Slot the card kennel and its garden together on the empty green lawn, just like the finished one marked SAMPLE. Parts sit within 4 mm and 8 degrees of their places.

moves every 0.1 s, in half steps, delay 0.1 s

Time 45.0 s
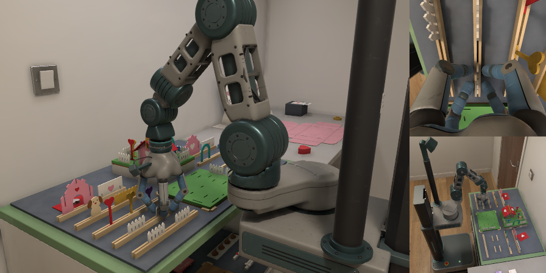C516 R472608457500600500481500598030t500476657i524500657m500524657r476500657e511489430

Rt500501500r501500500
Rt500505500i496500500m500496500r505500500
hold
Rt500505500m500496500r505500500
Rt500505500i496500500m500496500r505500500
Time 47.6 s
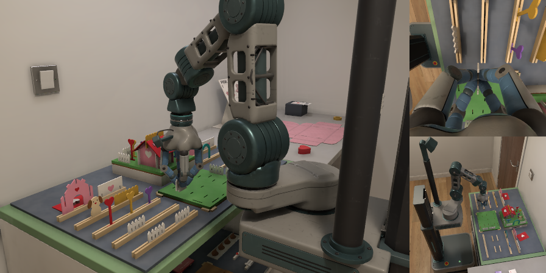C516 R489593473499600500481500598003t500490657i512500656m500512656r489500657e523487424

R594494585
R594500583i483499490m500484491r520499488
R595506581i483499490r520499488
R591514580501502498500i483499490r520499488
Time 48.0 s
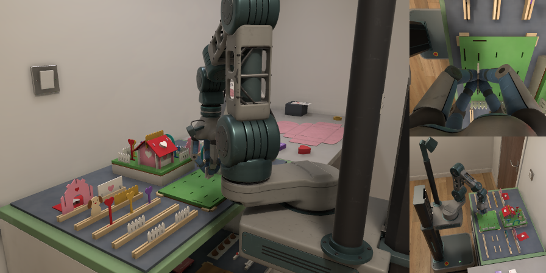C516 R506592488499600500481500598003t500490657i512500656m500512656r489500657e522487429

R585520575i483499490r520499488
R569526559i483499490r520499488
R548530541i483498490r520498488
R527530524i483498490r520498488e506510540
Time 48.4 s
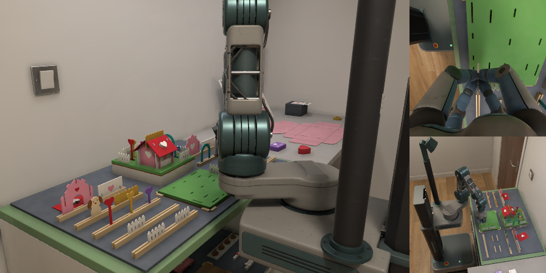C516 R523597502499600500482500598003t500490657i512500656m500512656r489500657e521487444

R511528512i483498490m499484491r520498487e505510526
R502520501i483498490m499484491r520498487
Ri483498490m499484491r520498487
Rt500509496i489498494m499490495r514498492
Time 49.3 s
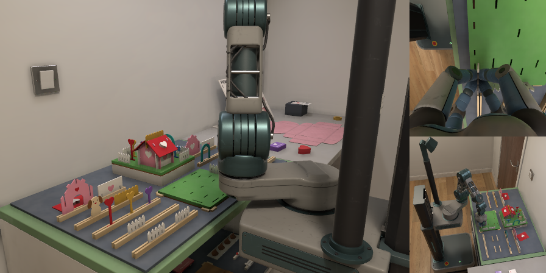C516 R525603504500600500482500598004t500489657i513500656m500512656r489500657e522489451

R507506494i489498494m499490495r515498491
R503508497i489498494m499490495r515498491
R500510500i489498494m499490495r515498491
R500512500i489498494m499490495r515498491
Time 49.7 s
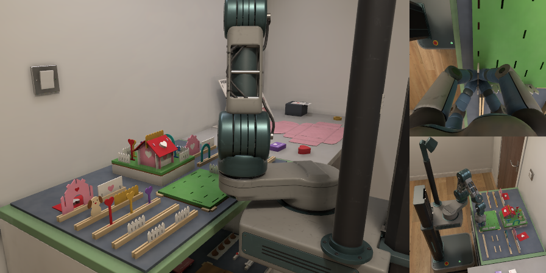C516 R527604503501600500481500598004t500489657i513500656m500512656r489500657e522489452

R500512500i489498494m499490495r515498491
R500510500i489498494m499490495r515498491
R500510500i489498494m499490495r515498491
R500510500i489498494m499490495r515498491
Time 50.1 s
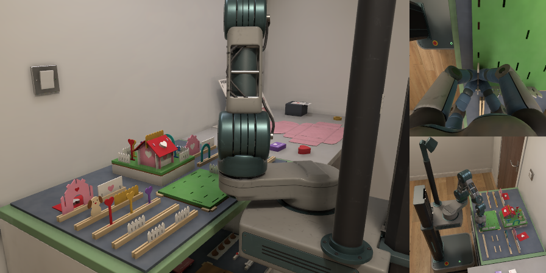C516 R527607503501600500481500598004t500489657i513500656m500512656r489500657e523490454

R500510500i489497494m499490495r515498491
Ri489497494m499490495r515498491
Rt500510495i487497493m499488494r517497490
Rt500512493i485497491m499486492r519497488
Rt500513493i483497490m499484491r521497487
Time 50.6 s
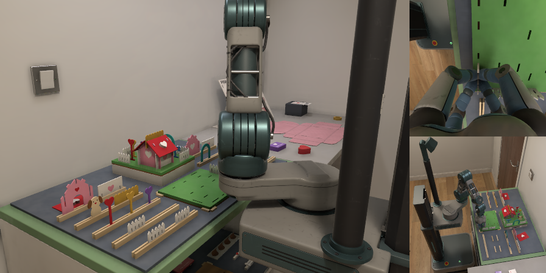C516 R527607503501600500481500598004t500490657i513500656m500512656r489500657e523490454

R500500500i483497490m499484491r521497487
Ri483497490m499484491r521497487
Ri483497490m499484491r521497487
Ri483497490m498485491r521497487
Rt500509495i488498493m499489494r515498491
R500502500t500503499i496499499m500497499r504499498
R500504500t500499500i501500500m500501500r499500500
Rt500497500i503500500m500503500r497500500
R500506500t500493500i506500500m500506500r494500500
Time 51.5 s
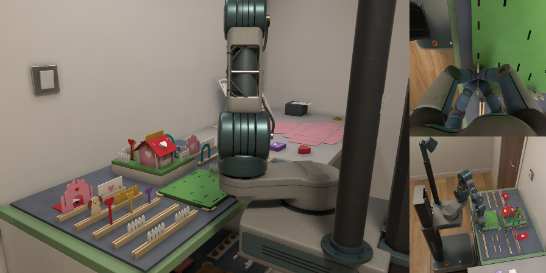C516 R527608503501600500481500598008t500487657i514500656m500514656r487500657e523490454

Rt500487499i513500500m500512500r488500499
Rt500489500i512500501m500512501r488500500
Rt500495500i505500501m500505501r494500500
Ri500500501
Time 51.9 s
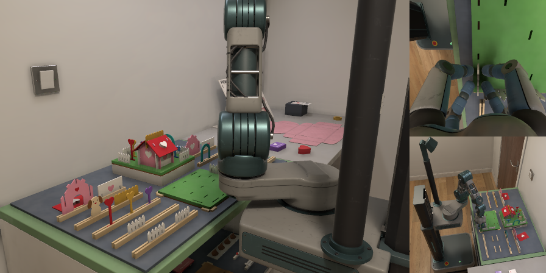C516 R527608503501600500481500598031t500476657i526500657m500525657r476500657e523490455

hold
hold
R500498500i499500500
R500494500
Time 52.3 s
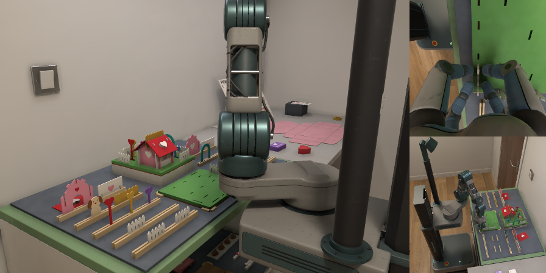C516 R527608503501600500481500598029t500476657i524500658m500524657r476500657e523490455

R500480500
R499464496
R490450486
R477444469
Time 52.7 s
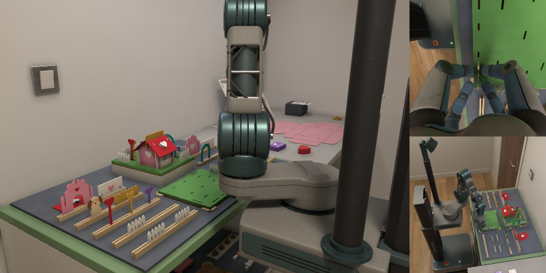C516 R526603503501600500481500598029t500476657i524500658m500524657r476500657e522489451

R454452440
R435466416
R426480403
R425490400499500502500
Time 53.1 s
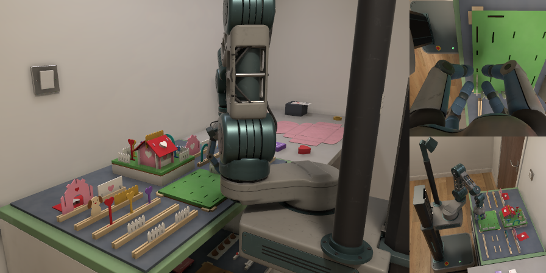C516 R515593489501600501481500598029t500476657i524500658m500524657r476500657e522487433

R425498400
R424504398
R425510400
R428518403
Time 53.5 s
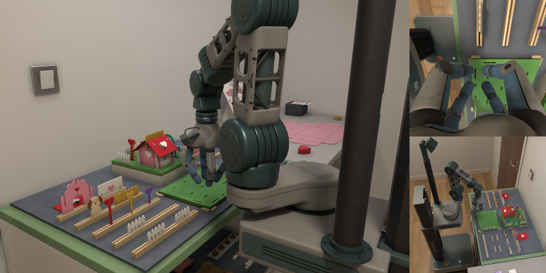C516 R497594465500600501481499598029t500476657i524500658m500524657r476500657e529487414

R432530410e498500492
R441540422e482506501
R464550449e474510511
R483550482e471512518
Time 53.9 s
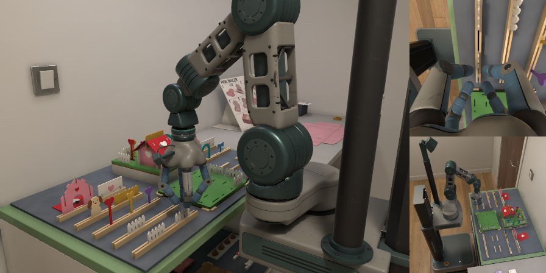C516 R486600449501600500481500598029t500476657i524500658m500524657r476500657e527487414

R495542497e476510519
R500530500e483506515
Re491504506
R500504502
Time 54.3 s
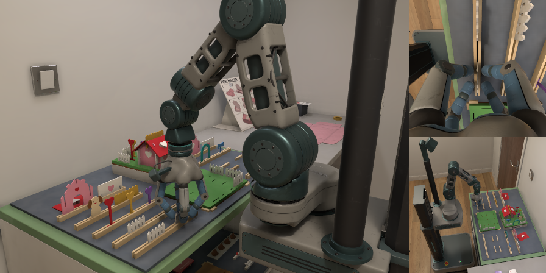C516 R485608448500600500481500598029t500476657i524500658m500524657r476500657e522489417

hold
hold
Rt500504500i495500500m500495500r504500500
hold
Rt500504500i495500500m500495500r504500500
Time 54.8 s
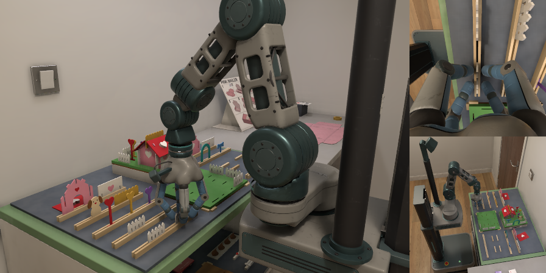C516 R485608448500600500481500598027t500477657i523500658m500523657r477500657e522489417

Rt500504500i495500500m500495500r504500500
Rt500504500i495500500m500495500r504500500
Rt500504500i495500500m500495500r504500500
Rt500504501i494500500m500495500r504500501
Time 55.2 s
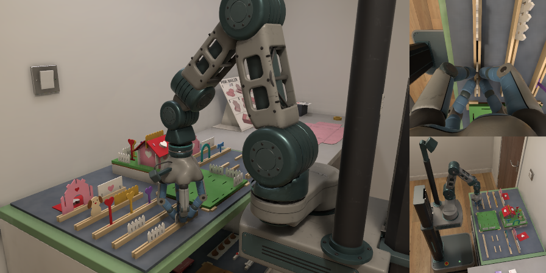C516 R485608448500600500481500598015t500483657i516500658m500517657r482500657e522489417

Rt500504501i494500500m500495500r504500501
Rt500499500i499500500m500495500r505500500
R500498500t500504497i494500496m500495497r505500497
R500492500t500510494i486500491m500487492r512500492
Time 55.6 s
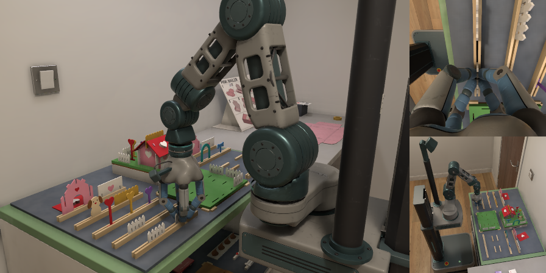C516 R485608448500600500481500598009t500485658i513500659m500513658r485500658e522489417

R500480500t500514492i479500487m500481487r519500488
R503468503t500513493i479500487m500480487r519500488
R512458515t500510495i480500488m500481488
R525456533
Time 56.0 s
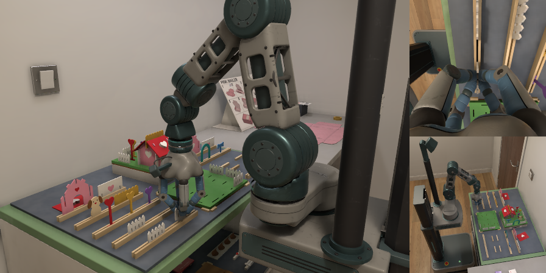C516 R485603449500600500481500598001t500490655i509500656m500511656r488500656e526488414

R545464563
R561476585t500507496
R568490594t500508495
R564502587
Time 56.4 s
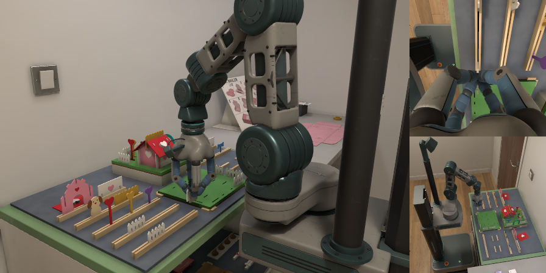C516 R494597460499600500481500598001t500491655i509500656m500511657r488500656e529487415

R550514568
R535522547t500509495r518501490
R519526526
R509524510r517501490e499508521
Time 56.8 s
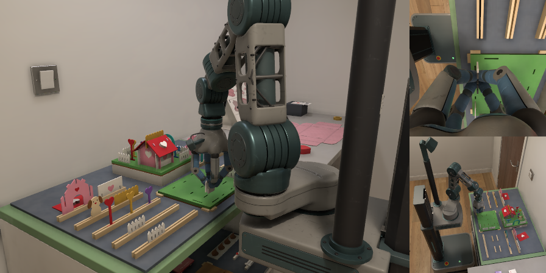C516 R505600476499600500481500598001t500491655i509500656m500511657r488500656e525488425

R502514501
hold
hold
hold
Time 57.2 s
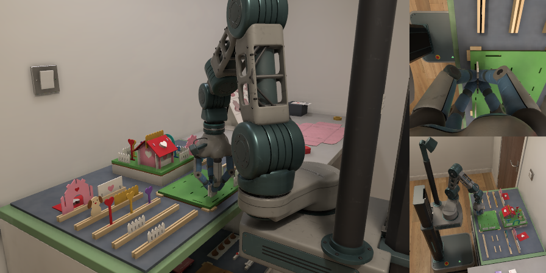C516 R506602476500600500481500598002t500490655i510500657m500511656r488500656e525489426

hold
R503502497502500501500i479500487m500482489r516500491
R507506496505500503500
R509506496505500505500
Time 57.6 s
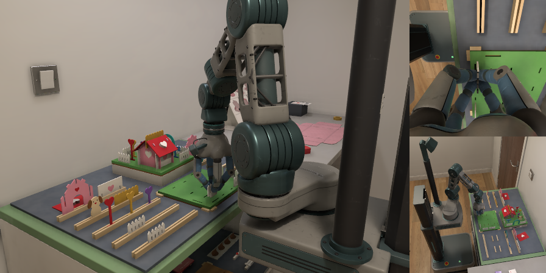C516 R506602476499600500481499598003t500489656i511500657m500511656r488500656e525489426

R506508499
R502510501
R500510502t500512493i478499486m501483489r515500491
R500508500i478499486m501483490
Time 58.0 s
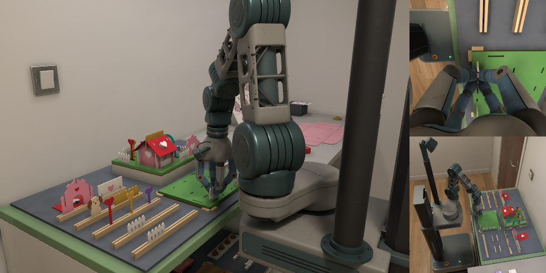C516 R507604476497600503481497598003t500489656i511500657m500511656r488500656e526489426

R500508500i478499486m501483490
R500508500i478499486m501483490r515500492
R500510500i478499486m502483490
R500510498i478499486m502483490
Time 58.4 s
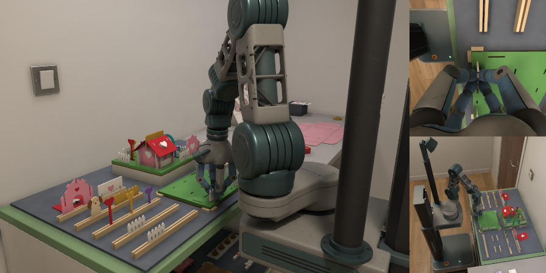C516 R507606476497600503481497598003t500489655i511500657m500511657r488500656e525489427

R500512498i478499485m502483490
R500510498i478499485m502483490r514499492
Rt501513493i478499485m502483490r514499492
Ri478499485m502483490r514499492
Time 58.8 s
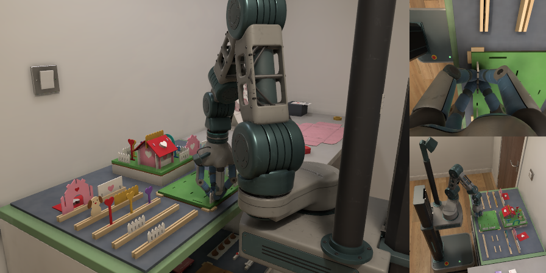C516 R508608476497600503481497598003t500489655i511500657m500511657r488500656e525489428

Ri477499485m502484490r514499492
Ri477498485m502484490r514499492
R500500500i477498486m502484491r514499493
Rt501513492i477498485m503484491r513499493
Rt501513492i477498485m503484491r513499493
Rt501513492i477498485m503484491r513499493
Rt501510494i482498489m502488493r510499494
R500502500t500503498i494499497m501496498r503500498
R498504499t500499500i501500500m500501500r499500500
Rt500497500i503500500m500503500r497500500
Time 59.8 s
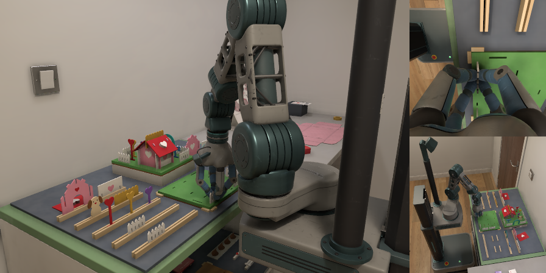C516 R508608476497600503481497598004t500488655i511500657m500512657r487500656e525489428

Rt500495500i505500500m500505500r495500500
Rt500489501i512500500m500511500r490500501
Rt500488502i513500500m500511500r489500501
Rt500494501i507500500m500507500r494500500
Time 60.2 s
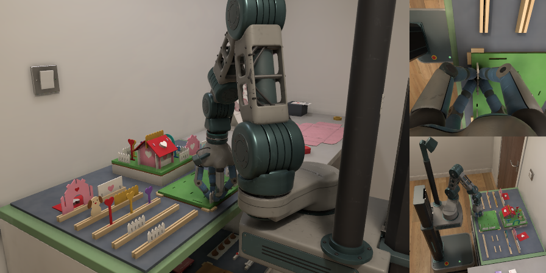C516 R507608476497600503481497598021t500479656i520500657m500520657r480500657e525489428

Rt500499501m500502500r498500500
Ri499500500
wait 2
R500494502
R502480500
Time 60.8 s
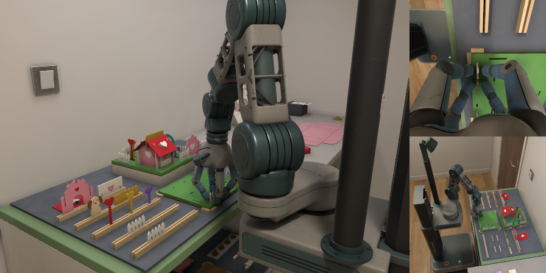C516 R507608476497600503481497598029t500476658i524500657m500524657r476500657e525489428

R500464498
R488448485
R473440468
R451450436497500497500
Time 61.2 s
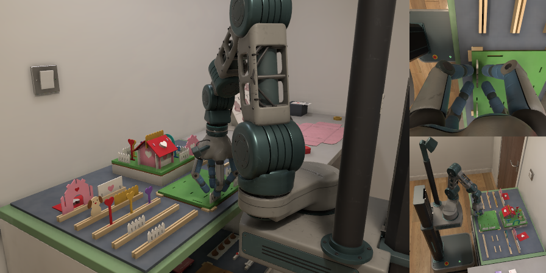C516 R506599474497600503481496598029t500476658i524500657m500524657r476500657e528487418

R433466410495500495500
R422482398
R419492395496500499500
R419504395
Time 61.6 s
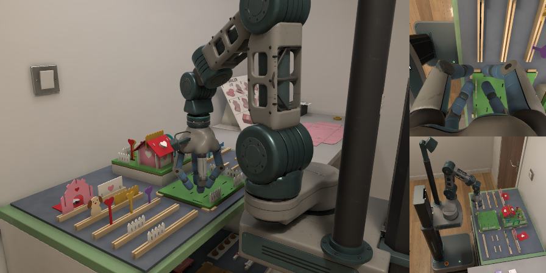C516 R494593458500600501481499598029t500476658i524500657m500524657r476500657e532487411

R422514396
R425528402
R434540412
R454552442
